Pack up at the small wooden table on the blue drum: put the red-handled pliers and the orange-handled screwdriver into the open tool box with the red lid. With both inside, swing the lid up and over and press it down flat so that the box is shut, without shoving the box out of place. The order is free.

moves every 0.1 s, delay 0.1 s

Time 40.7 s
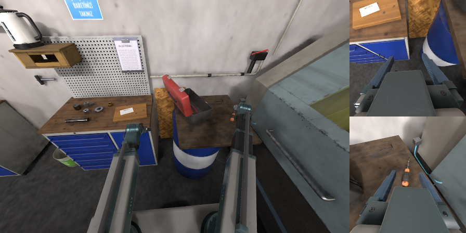C543 R633654438535559573590500457065e599616370 L448665389495577564600500507080e452616324

R500505498e500507499 L499506499e500507500
R500513499e500515500 L500513499e500515500
R499520499e501520501 L500520499e500520501
R499525499e501522502 L500525499e500522503
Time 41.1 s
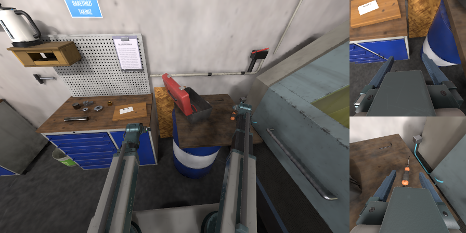C543 R633654438535559572590500457065e600616370 L447665389495577564600500507080e452616324

R500526499e501522502 L499527499e500522503
R500524499e501522502 L499525499e500522502
R500523499e500521500 L500524499e500521500
R499523499e500522501 L500524499e500522501
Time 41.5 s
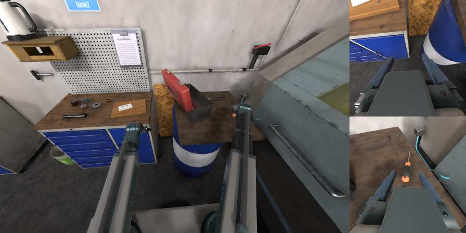C543 R633655438535561572590500457065e600615370 L447665389495578563600500507080e452615325

R499523499e500522500 L500524499e500522500
R499523498e500522500 L499524499e500522500
R500520498e500522499 L499521498e500522498
R500514499e500519498 L500515499e501519496
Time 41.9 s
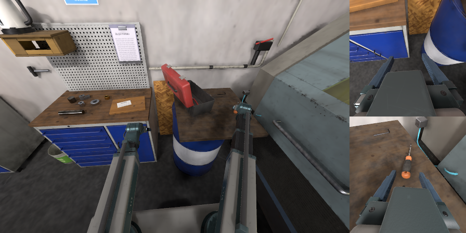C543 R633654438535560572590500457065e600615370 L447665389495578563600500507080e452615325

R500506499e500510499 L500507499e501510497
hold
hold
R504504509497501502500
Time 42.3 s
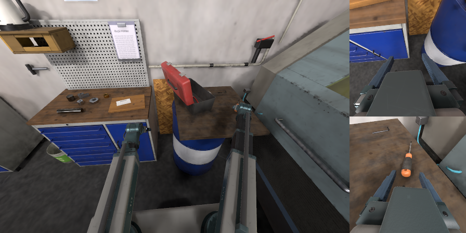C543 R633654438535559573590500457065e600616370 L447665389495577564600500507080e452616324

R508510519494502503500
R510512524493503503500
R510511523493503504500
R510511523493503504500
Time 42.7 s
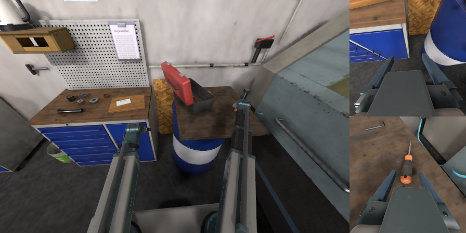C543 R637658446535567566589500454065e603616380 L447665389495577564600500507080e452616324

R509510521493502503500
R505505513496501502500
R501500503499501501500
hold
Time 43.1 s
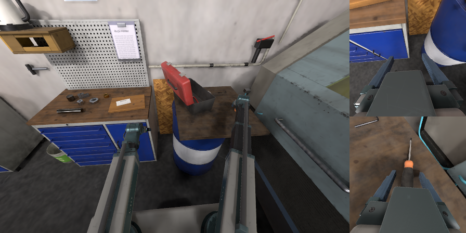C543 R640662453533573560587500451065e608616393 L447665389495577564600500507080e452616324

R499498498500500500460
R500498499500500500460
R500498499500500500460
hold
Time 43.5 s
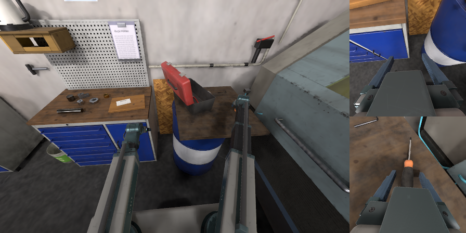C543 R640662453534573560587500451053e608616393 L447665389495577564600500507080e452616324

R499498499500500500460
R500498500500500500462
hold
hold
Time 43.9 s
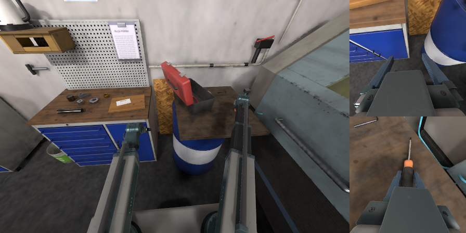C543 R640662453534573560587500451033e608616393 L447665389495577564600500507080e452616324

R499498499
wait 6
R499496499 L500497499
R499491499e500494499 L500492499e500494499
R500484499e500487499 L499485499e500487499
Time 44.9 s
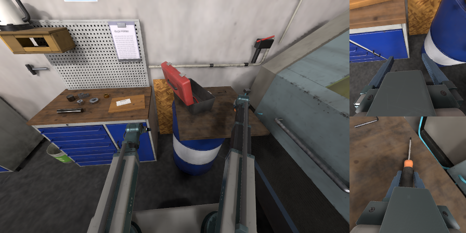C543 R640662453533573560587500451033e608616393 L448665389495577564600500507080e452616324

R500478499e500481499 L499479499e500481499
R500472499e499479497 L500474499e500479497
R500468499e498478495 L500469499e501478495
R499469498500500500500e498478496 L499470498e501478496
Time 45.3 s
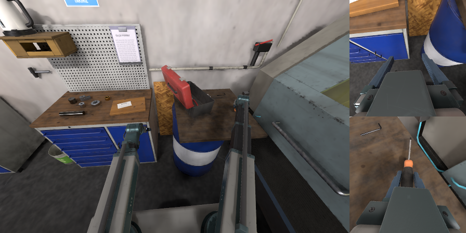C543 R640662453534572561587500451033e607616393 L448664389495576565600500507080e452616323

R499472498e499478498 L499473498e500478499
R499473499e500478500 L499473499e500478500
R500472500e500478500 L500473500e500478500
R500472499e500478500 L500473499e500478500
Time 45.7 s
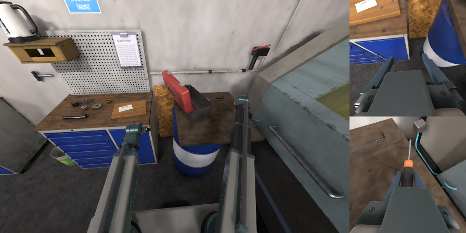C543 R640661453534571561587500451033e607616392 L447664389495575565600500507080e452616323

R500473499e500478499 L500473499e500478499
R499473499e500478500 L499474499e500478500
R499474499e500478500 L499475499e500478501
R499477499e501478502 L499478499e500478502
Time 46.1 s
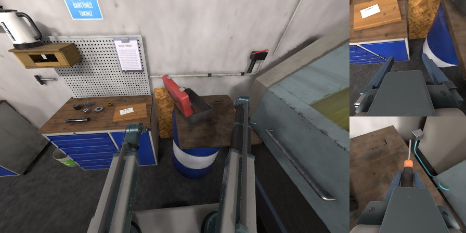C543 R640662453534572561587500451033e607616393 L447664389495576565600500507080e452616323

R500484499e502483502 L500484499e500483503
R500492499e501492501 L500492499e500492501
hold
R499498499
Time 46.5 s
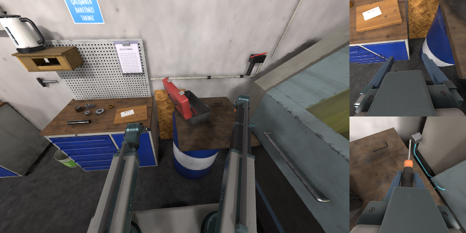C543 R640662453533573560587500451033e608616393 L448665389495577564600500507080e452616324

hold
hold
R476498506500493500500
R452498513500485500500
R442497516500483499500
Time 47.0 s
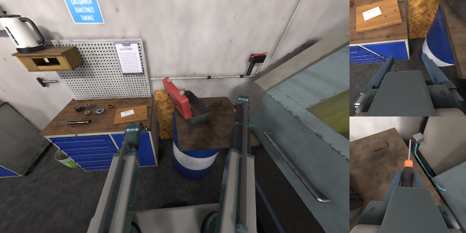C543 R636662455531573561589500455033e605616394 L447664389495577564600500507080e452616324

R443497516501483500500
R444497516501483500500
R445498515500483500500
R444498515500483500500
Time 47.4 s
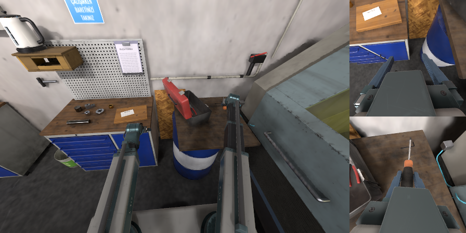C543 R612662462515573567598500479033e593616396 L448665389495577564600500507080e452616324

R444498515500483500500
R444497515500483501500
R444497515501483501500
R445497515501483500500
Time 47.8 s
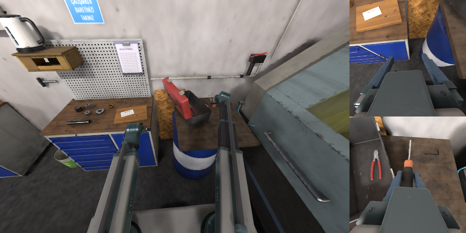C543 R584662470495573568600500508033e579616404 L448665389495577564600500507080e452616324

R444498514500483500500
R444498514500483500500
R445497514500483500500
R444497514500483500500
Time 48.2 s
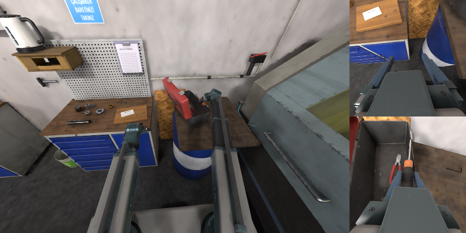C543 R560662477478573565594499533033e567616413 L448665389495577564600500507080e452616324

R445497513500483500500
R445497513500483500500
R449497512500484500500
R468497507500490500500
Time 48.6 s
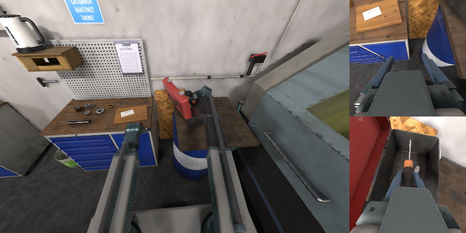C543 R536662484462573557583499556033e555616424 L448665389495577564600500507080e452616324

hold
hold
hold
R500498499
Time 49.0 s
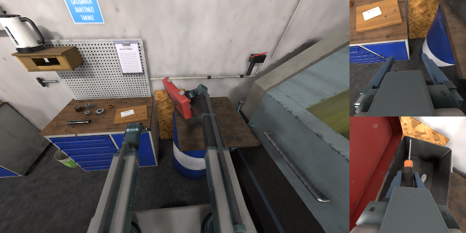C543 R530662485459573555579499561033e553616426 L448665389495577564600500507080e452616324

R500501499e500504501 L500502499e500504500
R500507499e500510501 L500508499e500510500
R500514499e500517501 L500515499e500517501
R500521499e500520502 L500522499e500520502
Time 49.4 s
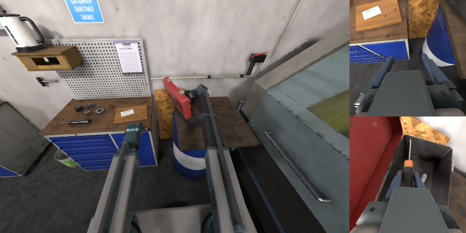C543 R530662485459573555580499561033e553616426 L448665389495577564600500507080e452616324

R500525499e499522503 L500526499e500522504
R500525499501500501500e499522503 L500526499e500522503
R500523499e500522502 L500524499e500522502
R500523499e500522501 L500524499e500522501
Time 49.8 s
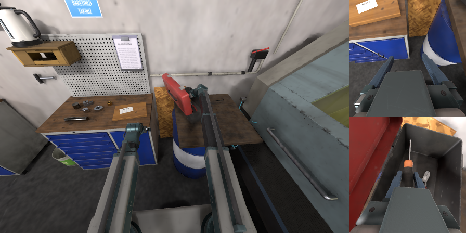C543 R530663485460574554580499561033e553618426 L448665389495578563600500507080e452618325

R500523499e499522502 L500524499e500522502
R500524499e499522501 L500524499e500522501
R500522499e500521501 L500523499e500521500
R500523499e500521501 L500523499e500521501
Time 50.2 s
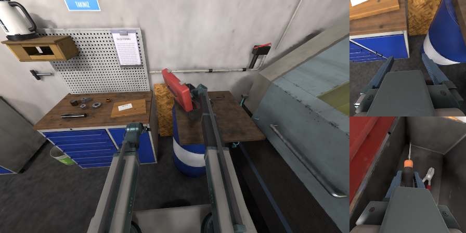C543 R530663485460574554580499561033e553618426 L448665389495578563600500507080e452618325

R500523499e500522501 L499523499e500522501
R500520499e501522500 L499520499e500522499
R500513499e502519498 L500515499e500519497
R500505499e501510499 Le501510498
